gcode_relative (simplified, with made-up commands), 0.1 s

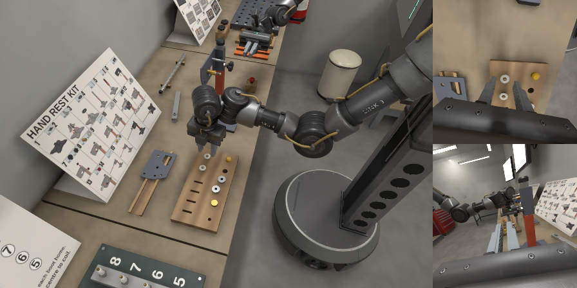R 537 -11 226, 2 100 0, 100 -2 0, 10. L 570 329 63, 0 -1 -100, -99 11 0, 36. Base. Camera 364 856 771, 20 -61 -77, -95 -33 1

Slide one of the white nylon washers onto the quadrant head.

T1 G91 G1 X0.0 Y0.0 Z0.0 A0.0 B0.0 C0.0 S9.8
T2 G91 G1 X-0.1 Y-0.3 Z-6.7 A0.4 B0.2 C0.5 S32.4
